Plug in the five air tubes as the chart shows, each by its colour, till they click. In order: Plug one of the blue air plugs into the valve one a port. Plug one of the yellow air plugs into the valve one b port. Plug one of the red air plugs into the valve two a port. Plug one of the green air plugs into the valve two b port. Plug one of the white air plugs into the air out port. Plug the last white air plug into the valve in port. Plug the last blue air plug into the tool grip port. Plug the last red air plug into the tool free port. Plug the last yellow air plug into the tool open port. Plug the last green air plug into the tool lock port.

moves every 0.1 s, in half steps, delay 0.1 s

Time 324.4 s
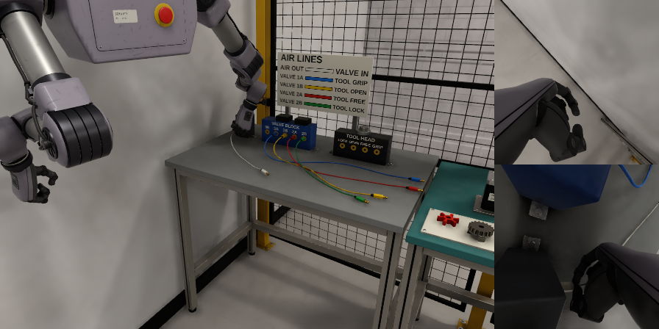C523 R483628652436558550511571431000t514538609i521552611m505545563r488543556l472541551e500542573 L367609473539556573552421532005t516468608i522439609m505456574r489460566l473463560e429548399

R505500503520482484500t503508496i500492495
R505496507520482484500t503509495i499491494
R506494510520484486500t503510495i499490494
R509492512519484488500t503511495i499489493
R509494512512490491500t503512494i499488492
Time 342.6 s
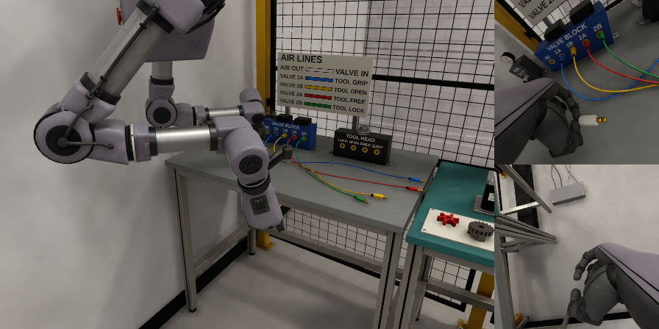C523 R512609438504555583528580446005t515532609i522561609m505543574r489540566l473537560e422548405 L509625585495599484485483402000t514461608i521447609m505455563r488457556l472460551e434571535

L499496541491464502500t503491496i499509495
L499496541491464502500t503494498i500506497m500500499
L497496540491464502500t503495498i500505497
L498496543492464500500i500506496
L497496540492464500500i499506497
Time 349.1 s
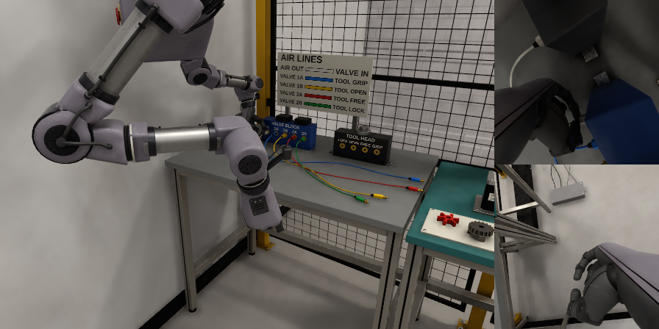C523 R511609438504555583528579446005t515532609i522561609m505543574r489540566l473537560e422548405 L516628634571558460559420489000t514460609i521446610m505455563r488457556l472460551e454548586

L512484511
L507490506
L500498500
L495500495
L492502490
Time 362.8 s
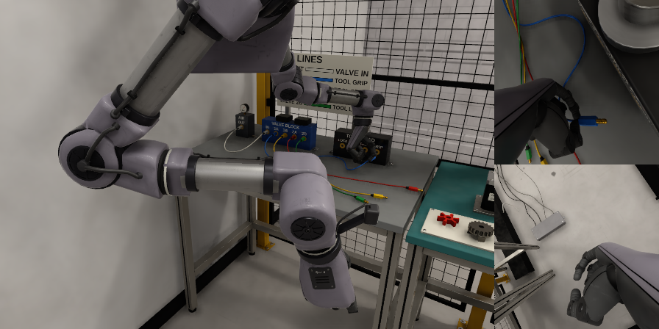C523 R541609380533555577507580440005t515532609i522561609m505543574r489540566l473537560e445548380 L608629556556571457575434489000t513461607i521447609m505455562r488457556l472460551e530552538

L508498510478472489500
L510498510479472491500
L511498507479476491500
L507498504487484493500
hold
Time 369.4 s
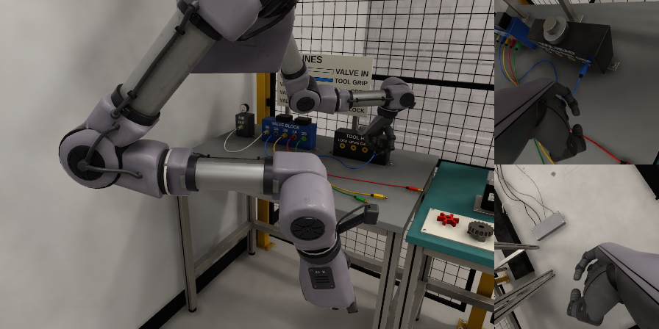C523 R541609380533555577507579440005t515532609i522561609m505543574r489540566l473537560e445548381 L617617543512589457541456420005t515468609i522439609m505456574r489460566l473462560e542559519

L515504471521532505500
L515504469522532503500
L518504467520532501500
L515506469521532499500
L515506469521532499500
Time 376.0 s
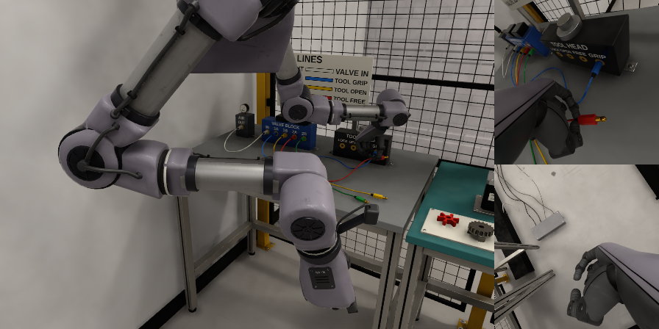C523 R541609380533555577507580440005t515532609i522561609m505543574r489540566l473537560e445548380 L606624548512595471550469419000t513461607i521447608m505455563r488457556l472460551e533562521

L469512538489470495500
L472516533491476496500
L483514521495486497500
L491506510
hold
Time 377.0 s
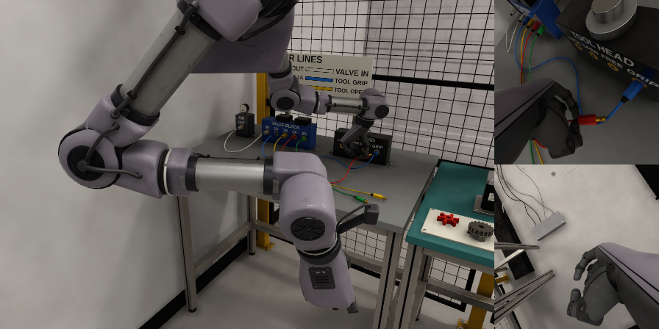C523 R542609379533555577507580440005t515532609i522561609m505543574r489540566l473537560e445548381 L600627557526590465567458440000t513461607i521447608m505455563r488457556l472460551e527558531

L490508516480474489500
L493508513478474489500
L495506513478474489500
L497504514479474491500
L499502512479476491500
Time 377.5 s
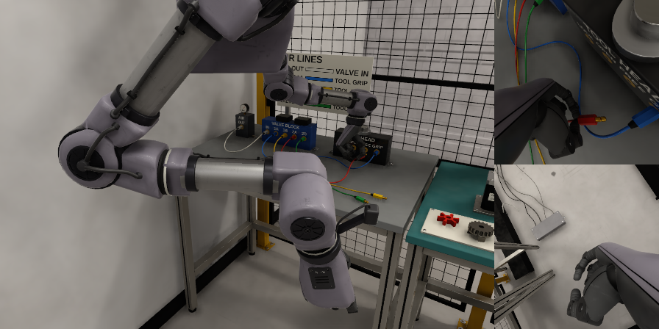C523 R541609380533555577507580440005t515532609i522561609m505543574r489540566l473537560e445548380 L599629560543580458574442466000t513461607i521447608m505455563r488457556l472460551e524552540

L501504513478474489500
L504502511478474489500
L504500511479476491500
L504500509479476491500
L508500510480474489500
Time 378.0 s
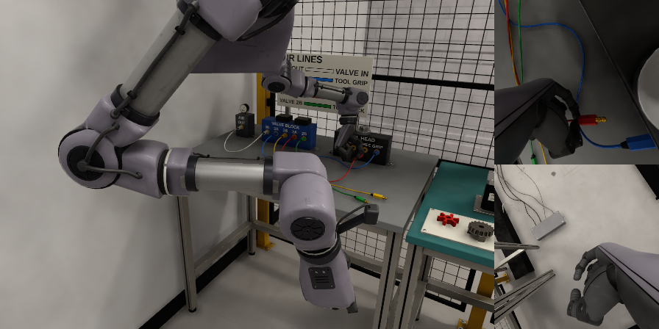C523 R541609380533555577507580440005t515532609i522561609m505543574r489540566l473537560e445548381 L600629563560567455573432496000t513461607i521447608m505455563r488457556l472460551e523547545

L510498510480474489500
L508496508483480492500
hold
hold
hold
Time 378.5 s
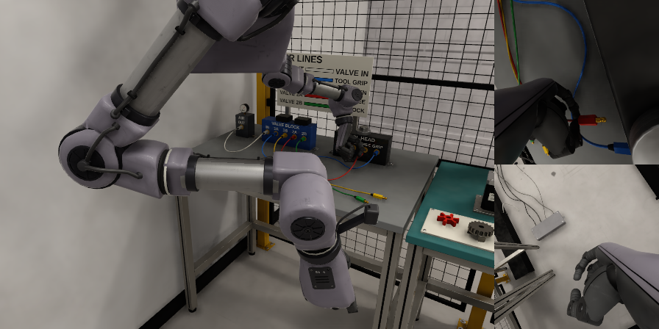C523 R541609380533555577507580440005t515532609i522561609m505543574r489540566l473537560e445548381 L602628564570558458568428514000t513461607i521447608m505455563r488457556l472460551e523545547

hold
L506502510
L511502517500498500500
L516500518
L514500518
L511500515
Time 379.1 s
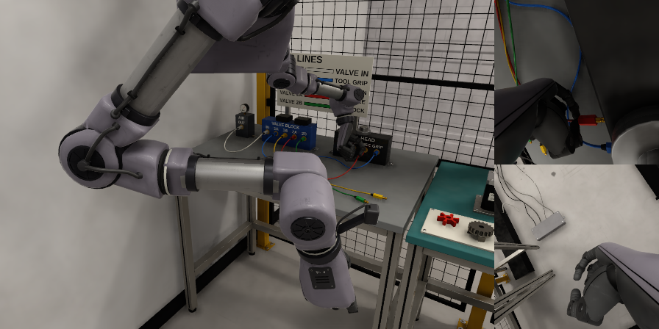C523 R541609380533555577507580440005t515532609i522561609m505543574r489540566l473537560e445548381 L604628567570558458568428514000t513461607i521447608m505455563r488457556l472460551e529545546

L508500512
L506500512
L506500510
L505500507
L503500505502502500500
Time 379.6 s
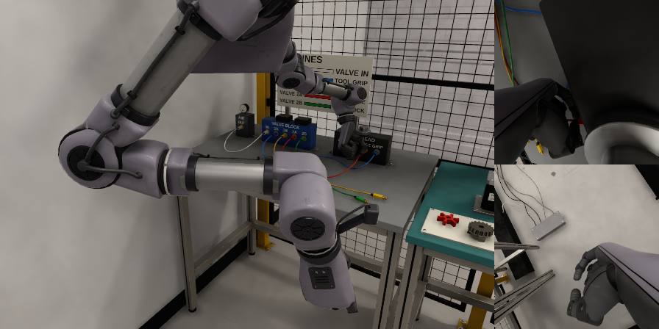C523 R541609380533555577507580440005t515532609i522561609m505543574r489540566l473537560e445548381 L606628570570558458568428514000t513461607i521447608m505455563r488457556l472460551e534545544

L503502505509506496500
L505500505514512491500
L503498507519516488500
L504496509519516488500
L506496510519514488500
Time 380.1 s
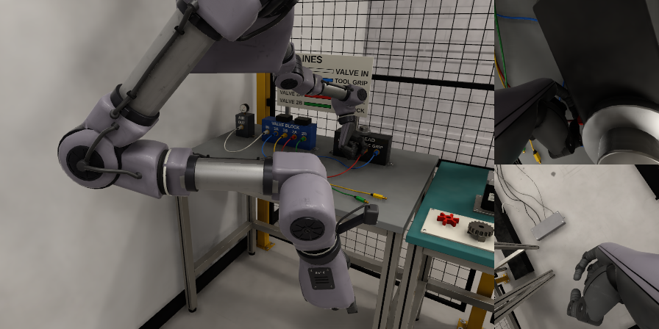C523 R541609379533555577507579440005t515532609i522561609m505543574r489540566l473537560e445548381 L607629571570558458564423500000t513461607i521447608m505455563r488457556l472460551e529546545

L509494512517514489500
L509492514510510492500
L512490517
L514486520502500498500
L516482520
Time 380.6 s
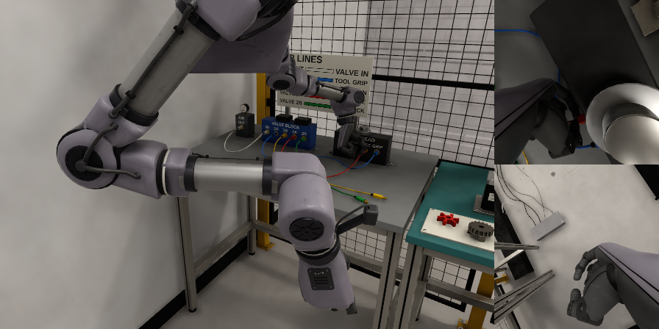C523 R541609379533555576507579440005t515532609i522561609m505543574r489540566l473537560e445548381 L607629572570558457559420489000t513461607i522446608m505455563r488457556l472460551e527546546

L515480524
L514482522
L509490516
L508494518i499511494
L508498518
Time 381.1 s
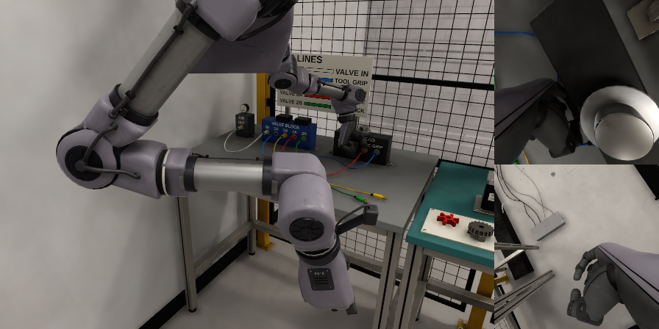C523 R541608379533555576507579440005t515532609i522561609m505543574r489540566l473537560e445548381 L608627573570558457559420489000t514460607i522445609m505455563r488457556l472460551e528545546

L511500517t503491495
L513496513i499511494
L516490512t504490495
L515486514
L513482513
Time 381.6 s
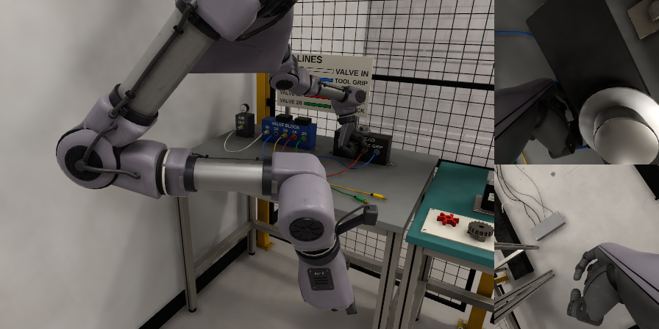C523 R541609379533555577507579440005t515532609i522561609m505543574r489540566l473537560e445548381 L608628573570558458560421489000t513461607i521446609m505455563r488457556l472460551e529546545

L508490508
L502498502
L497502495
L494502490
hold
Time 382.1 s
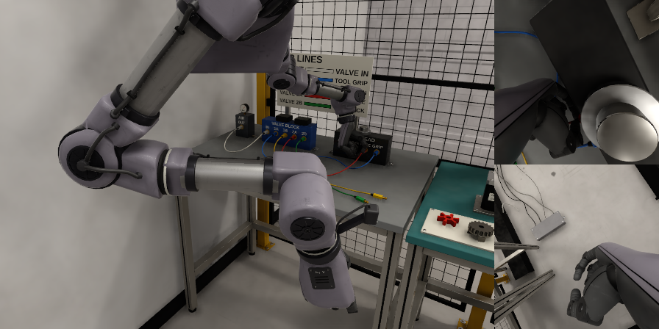C523 R541609380533555577507580440005t515532609i522561609m505543574r489540566l473537560e445548381 L607628573570558458559420488000t515461607i521446609m505455563r488457556l472460551e525546546

hold
L497502493
hold
hold
L499502496t501493497i500506496m500500502r500500502l500501502
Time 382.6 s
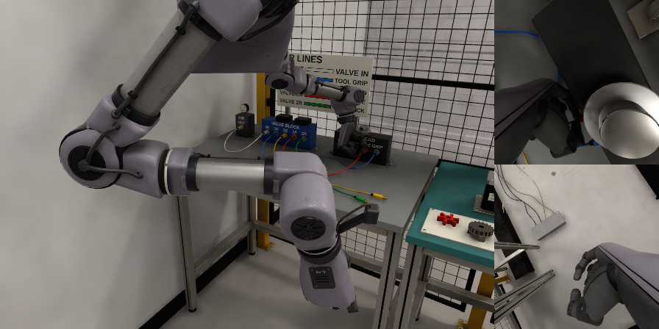C523 R542609380533555577507580440005t515532609i522561609m505543574r489540566l473537560e445548381 L607628573570558458559420487000t516461608i521447609m505455563r488457556l472460551e525546546

L498500502t500501499i500499499m500501507r500502506l501502505
L487490505t500506500i501493500m500501507r500501507l500501506
L472474508t500506501i501493501m500500506r500501506l500501505
L462450497502502500500t500505501m500500505r500501505l500501504
L460434477502508502500m500500504
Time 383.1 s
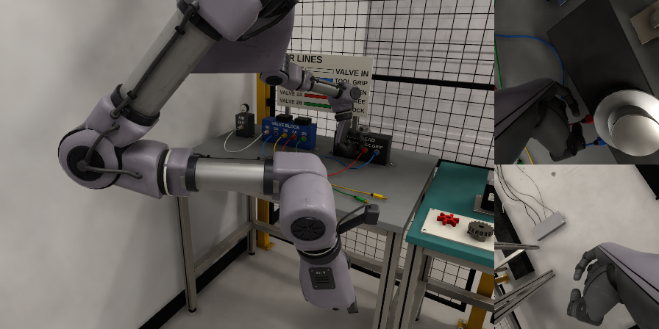C523 R541609380533555577507580440005t515532609i522561609m505543574r489540566l473537560e445548380 L603622573570558458559420487005t516467608i522439610m505456572r489459564l473462558e517540552

L473450459504518509500
L486474454507528514500
L497492452509532514500
L498498456511532515500
L499502461513532513500
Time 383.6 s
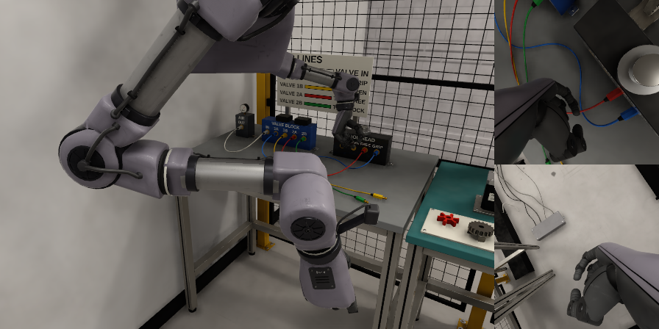C523 R541609380533555577507580440005t515532609i522561609m505543574r489540566l473537560e445548381 L598616562552569449562429467006t516468608i522439610m505456574r489460566l473463560e513536555

L501502461515532514500
L499504459516532512500
L499502459516532510500
L499504461516532510500
L501504459516532510500
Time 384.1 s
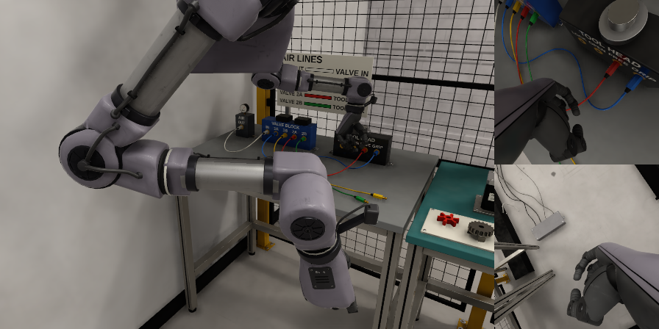C523 R541609380533555577507579440005t515532609i522561609m505543574r489540566l473537560e445548381 L597617551529580448555442441006t516468608i522439610m505456574r489460566l473463560e516548545

L502504457517532508500
L499502459517532506500
L499502461519532506500
L499504459519532504500
L500504455519532504500
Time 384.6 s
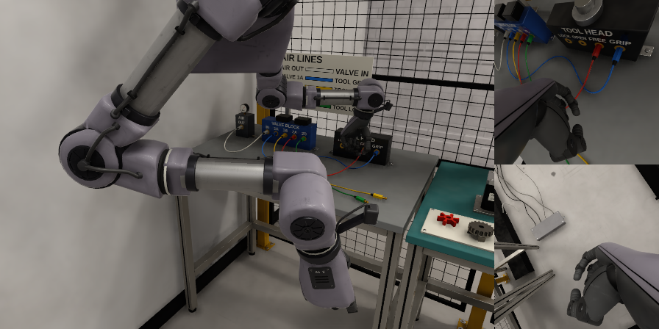C523 R541609380533555577507579440005t515532609i522561609m505543574r489540566l473537560e445548381 L596617541509589456537456418006t516468608i522439610m505456574r489460566l473463560e519560529

L500506457518532502500
L499504459518532500500
L499504459518532500500
L497504458521532499500
L499504459519532498500
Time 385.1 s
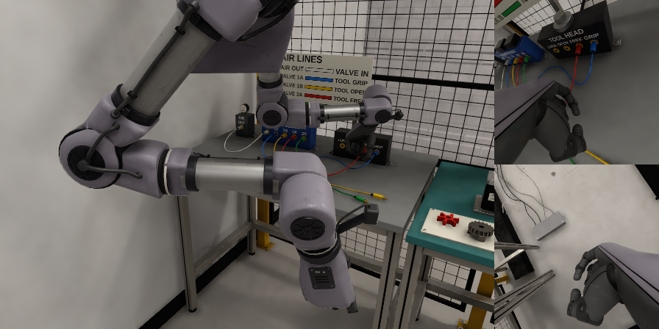C523 R541609380533555577507579440005t515532609i522561609m505543574r489540566l473537560e445548381 L595618531498596471511472405006t516468608i522439610m505456574r489460566l473463560e517569511

L497504458519532496500
L499504459519532496500
L499504459518530494500
L499504459518530494500
L499504459518532492500
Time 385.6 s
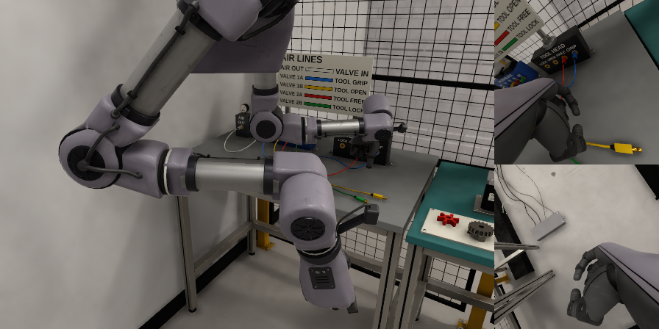C523 R541609380533555577507579440005t515532609i522561609m505543574r489540566l473537560e445548381 L595619520495599489482489402006t516468608i522439610m505456574r489460566l473463560e511572493

L499502461516530491500
L499502467512524492500
L499502477508518494500
L500502490503510495500
hold
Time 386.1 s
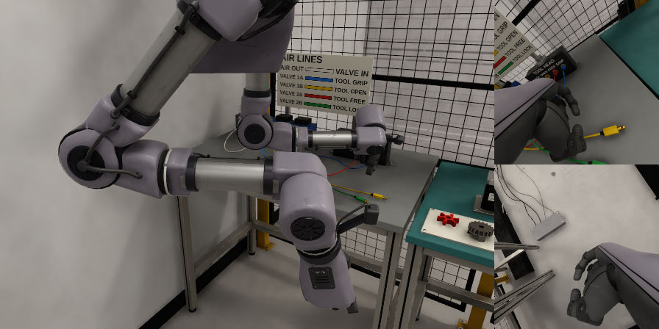C523 R541609380533555577507580440005t515532609i522561609m505543574r489540566l473537560e445548381 L595620513500600500463500407006t516468608i522439610m505456574r489460566l473463560e504572483

L500500500500500500500
hold
hold
L501518496
L504536493
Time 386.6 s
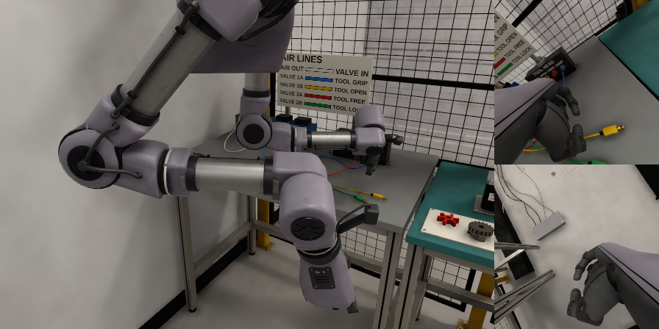C523 R541609380533555577507580440005t515532609i522561609m505543574r489540566l473537560e445548381 L595621513500600500463500407006t516468608i522439610m505456574r489460566l473463560e504572483

L506554491
L508562492
L506558493500502498500
L503548495
L498542498
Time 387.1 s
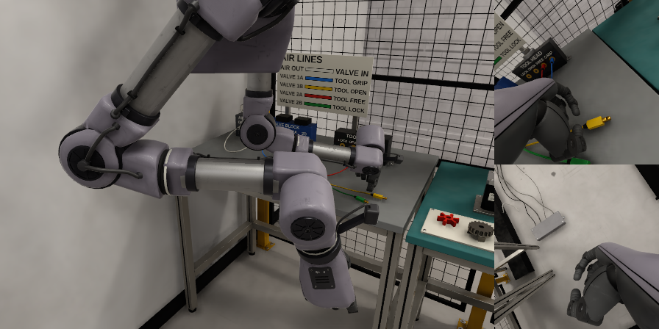C523 R541609380533555577507580440005t515532609i522561609m505543574r489540566l473537560e445548381 L597636511500600500462500407006t516468608i522439610m505456574r489460566l473463560e507573482

L500532500
L500518500500500500500
L500506500
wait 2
Lt500496500i500503500
Lt500494500i500505500
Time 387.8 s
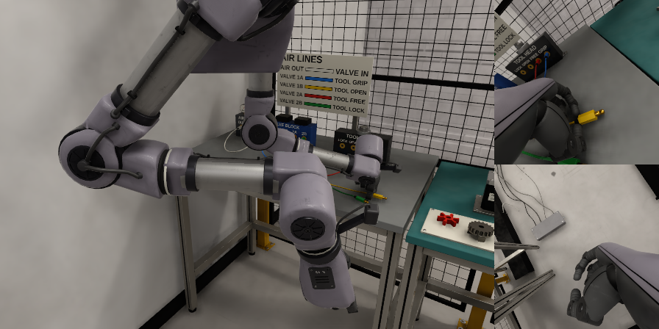C523 R541609380533555577507580440005t515532609i522561609m505543574r489540566l473537560e445548381 L597640511501600500462500407006t516468608i522439609m505456574r489460566l473463560e508573482

hold
Li500505500
Lt500503500i500500501
Lt501498498i500503498m500500499r500500499l500500499
L498504498t501493496i499506495m500500497r500500497l500500497
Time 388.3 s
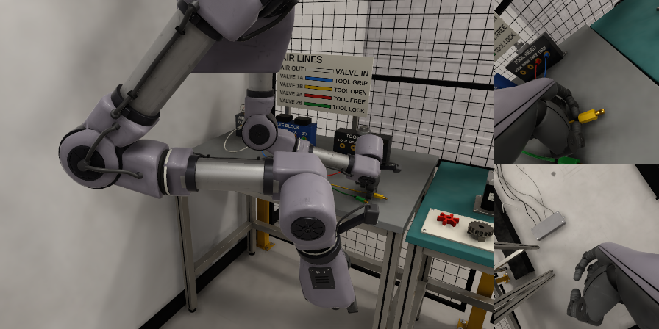C523 R541609380533555577507580440005t515532609i522561609m505543574r489540566l473537560e445548381 L597640511501600500462500407000t516465608i522444609m505456574r489460566l473463560e508573482

Lt501490495i499509494
Lt501490496i499509495m500500497r500500497l500500497
Lm500500497r500500497l500500498
L500488500m500500497r500500497l500500498
L500468500i499509496m500500497r500500497l500500498
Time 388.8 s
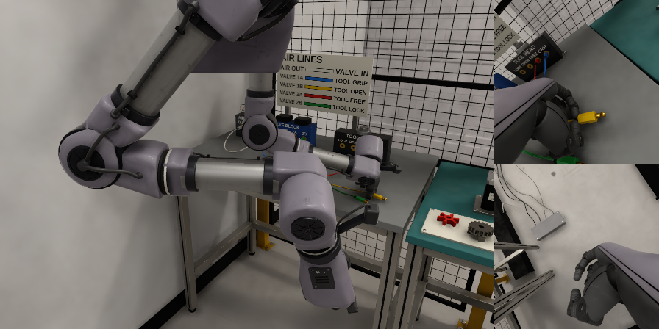C523 R541609380533555577507580440005t515532609i522561609m505543574r489540566l473537560e445548381 L597640511500600500462500407000t515462607i522446608m505456569r489460561l473463555e507573482

L498450508498496502500m500500497r500499497l500499498
L497442522495486503500
L496450536493478505500t503490496i499510495m500500497r500499498l500499498
L494468546490470506500
L492484552490466506500
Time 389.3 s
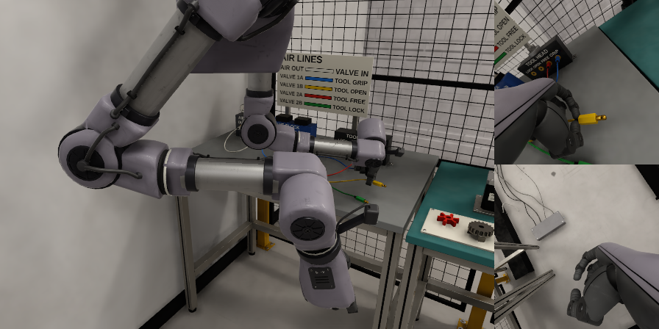C523 R541609380533555577507580440005t515532609i522561609m505543574r489540566l473537560e445548380 L596628516499600496473495404000t514462607i521447609m505456565r488459557l473462552e509573488

L494490554491466504500t503489495i499510494m500499498r500499499l500499499
L496492554489466504500
L496494554489466504500
L494494552489464504500
L492496552487464503500
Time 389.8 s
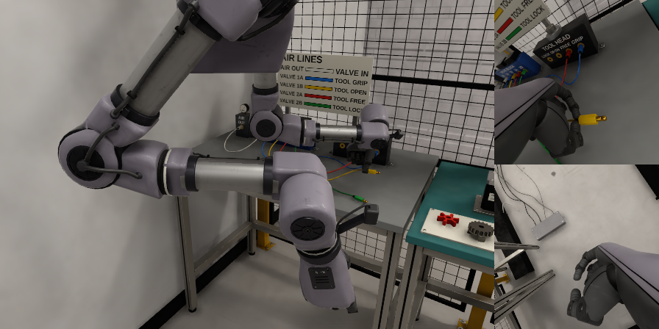C523 R541609380533555577507580440005t515532609i522561609m505543574r489540566l473537560e445548380 L594626530499599485504485401000t514461608i521447609m505455563r488458556l472461551e515571503

L492496554487466501500
L494494554488466499500
L494494552488466499500
L494494554488466499500
L493494556488466497500
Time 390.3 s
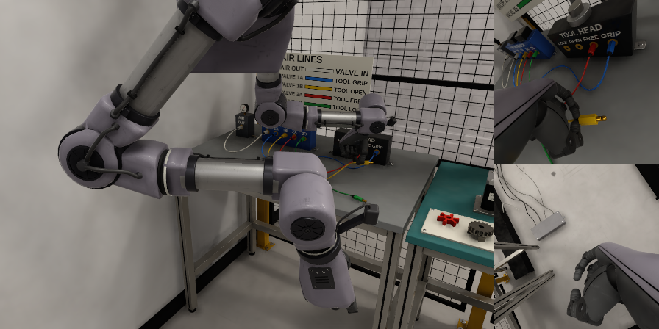C523 R541609380533555577507580440005t515532609i522561609m505543574r489540566l473537560e445548380 L592624543505597474535474410000t514461608i521447609m505455563r488458556l472461551e517565520

L491496555488466497500
L491502555489466495500
L493510556489466495500
L492514552491470496500
L495514542493478496500
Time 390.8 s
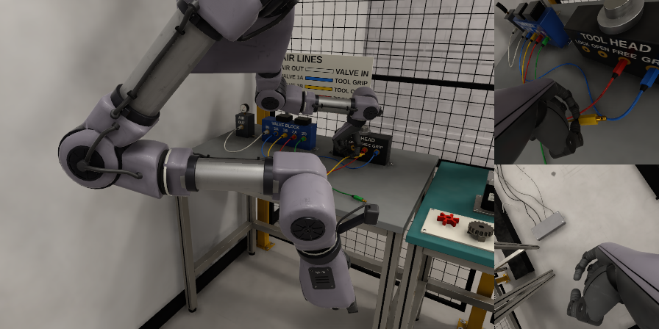C523 R541609380533555577507580440005t515532609i522561609m505543574r489540566l473537560e445548380 L591625557518593468560464428000t514461608i521447609m505455563r488458556l472461551e518557535

L496512526497486497500
L499506512
hold
L500500500
hold
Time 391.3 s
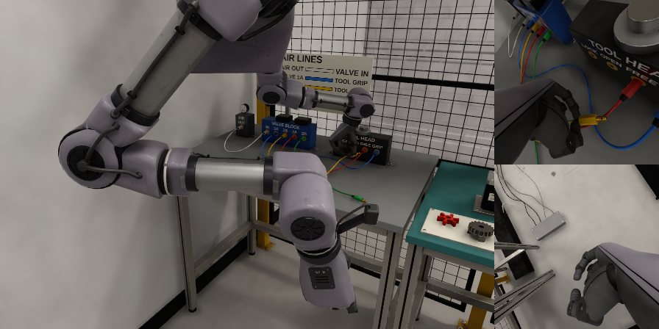C523 R541609380533555577507580440005t515532609i522561609m505543574r489540566l473537560e445548381 L590627562522592468565461434000t514461608i521447609m505455563r488458556l472461551e519555537

L498502502496494499500
L494506509487484493500
L493506515482478490500
L490504516480476489500
L493504513480476489500
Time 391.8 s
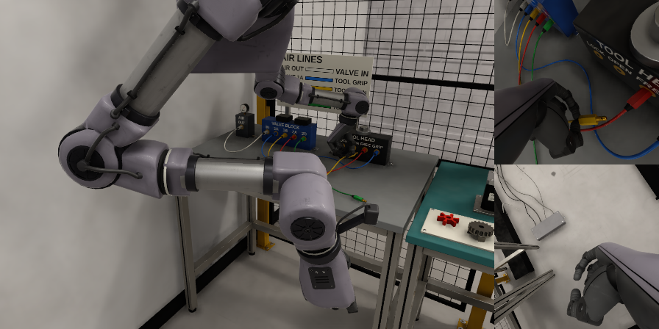C523 R541609380533555577507580440005t515532609i522561609m505543574r489540566l473537560e445548381 L589628564533587462570451449000t514461608i521447609m505455563r488458556l472461551e517550542

L495506513480474489500
L495504513480474489500
L499502514480476489500
L499502514480476489500
L502502511480476487500
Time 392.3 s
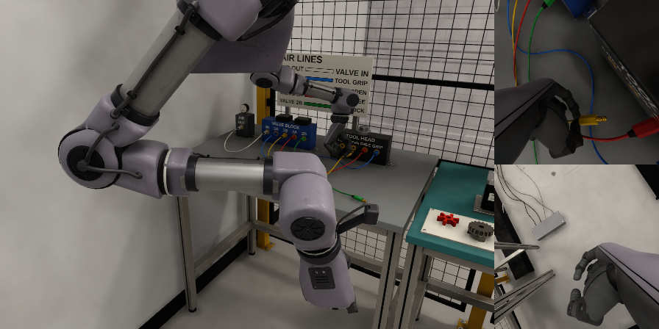C523 R541609380533555577507580440005t515532609i522561609m505543574r489540566l473537560e445548380 L589629567550575457574437476000t514461608i521447609m505455563r488458556l472461551e515544549

L504500511480476489500
L506500512480474489500
L508498510480474489500
L508498508480476489500
L509498506486482491500
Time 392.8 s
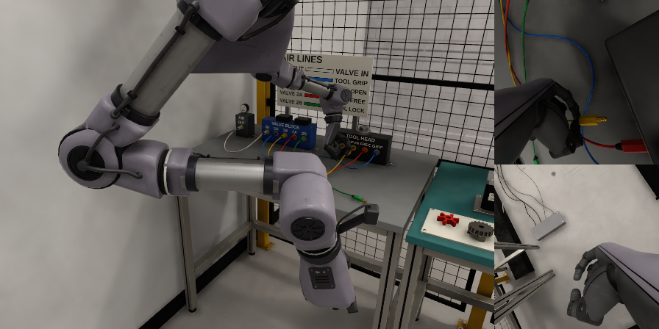C523 R541609380533555577507580440005t515532609i522561609m505543574r489540566l473537560e445548381 L592628570567561458569427505000t514461608i521447609m505455563r488458556l472461551e515540552

L505498503493490494500
hold
hold
hold
hold
L504500509500500502500
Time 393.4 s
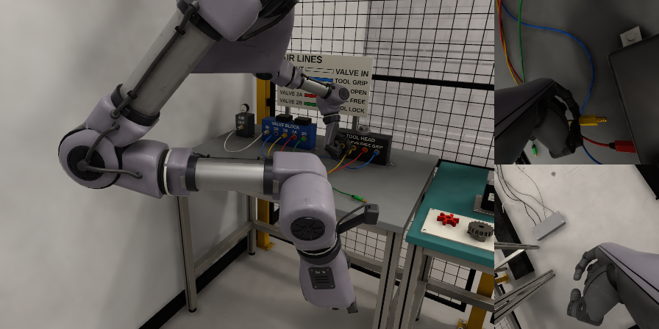C523 R541609380533555577507580440005t515532609i522561609m505543574r489540566l473537560e445548381 L592628570571558459566426511000t514461608i521447609m505455563r488458556l472461551e515539553

L511500517
L516500520
L514500520
L512500517
L511500513
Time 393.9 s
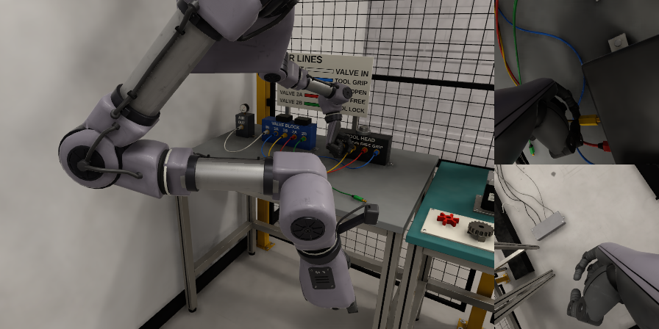C523 R541609380533555577507580440005t515532609i522561609m505543574r489540566l473537560e445548381 L595628575570558459567427511000t514461608i521447609m505455563r488458556l472461551e522541551

L508500510
L505502507
L505500507
L505500505
L503500505507504495500
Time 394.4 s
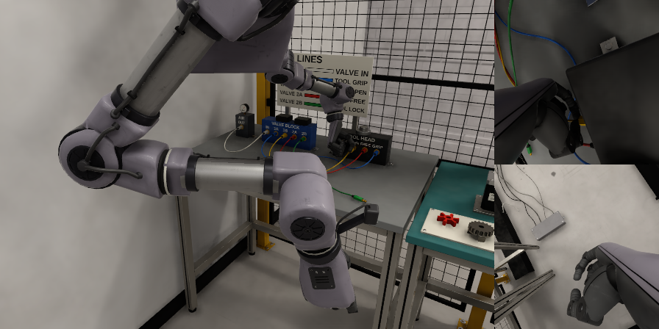C523 R541609379533555577507580440005t515532609i522561609m505543574r489540566l473537560e445548381 L597628577570558459567427511000t514461608i521447609m505455563r488458556l472461551e526542549

L503500505514510491500
L502498509517514489500
L504496509517514489500
L506494510517514489500
L508494512514512491500
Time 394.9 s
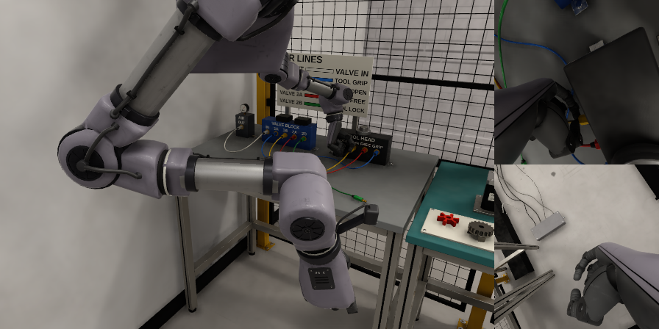C523 R541609379533555577507580440005t515532609i522561609m505543574r489540566l473537560e445548381 L597628578570558459561421493000t514461608i521447609m505455563r488458556l472461551e520541551

L509494512510508494500
L511492515
L512488517
L514484520
L512484519
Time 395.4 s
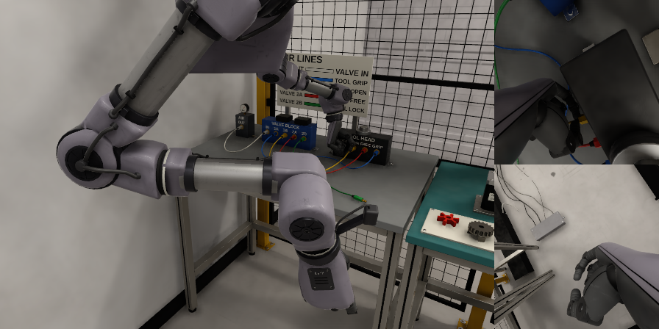C523 R541609379533555577507579440005t515532609i522561609m505543574r489540566l473537560e445548381 L598627579570558459559420489000t514461608i521446610m505455563r488458556l472461551e520541551

L511486517
L509490516t503490495i499513492r500499499l500499500
L509494516
L509498516
L511500515
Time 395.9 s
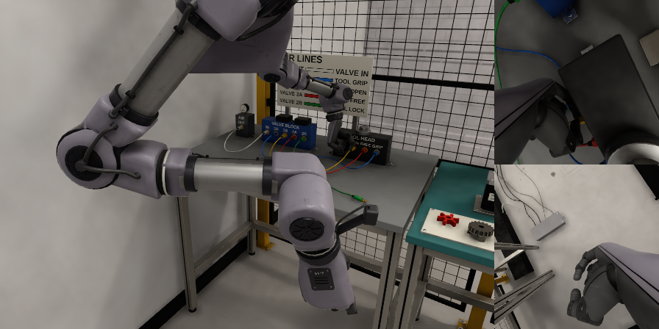C523 R541608379533555576507579440005t515532609i522561609m505543574r489540566l473537560e445548381 L598628580570558459559420489000t514460608i521446610m505455563r488457555l472460551e521541551

L513496513
L516492512
L514486511
L512484511
L506492508
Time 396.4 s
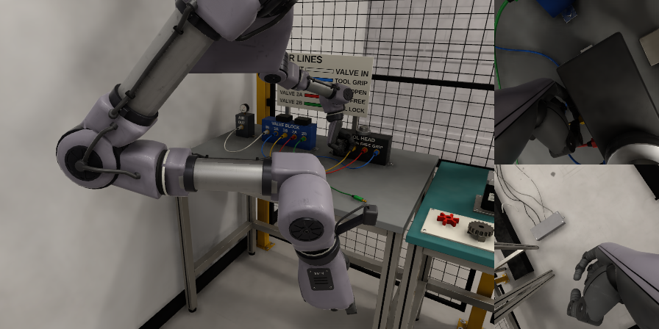C523 R541609379533555577507579440005t515532609i522561609m505543574r489540566l473537560e445548381 L598627580570558459559420489000t514460608i521446610m505455563r488457555l472460551e521541551

L502500500
L497502495
L494502488
L494502488
hold
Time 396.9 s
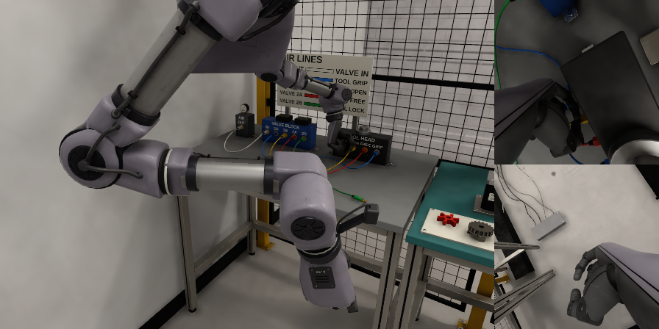C523 R542609380533555577507580440005t515532609i522561609m505543574r489540566l473537560e445548381 L598627579571558460559420488000t516461608i521447610m505455563r488457555l472460551e518541552

hold
hold
L498502498t501490495i499510493m500500501r500501501
L500500502t501497498i500503497m500501505r500502505l500502503
L486490507t500504500i500495499m500502508r500503507l501502506
L471474510t500507501i501492500m500500506r500501505l500500506
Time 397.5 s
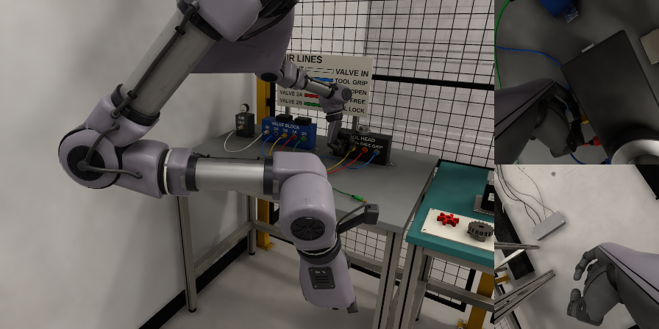C523 R542609379533555577507579440005t515532609i522561609m505543574r489540566l473537560e445548381 L597627579571558459559420488000t516462608i522445609m505457567r488459560l473461554e517540552

L462450497502502500500t500507500i501492500m500500506r500500506l500501505
L462436477502508502500t500504500i501496500m500500505r500500504
L473450459502518509500i500499500
L484472453506528512500m500500501
L492490453509534512500
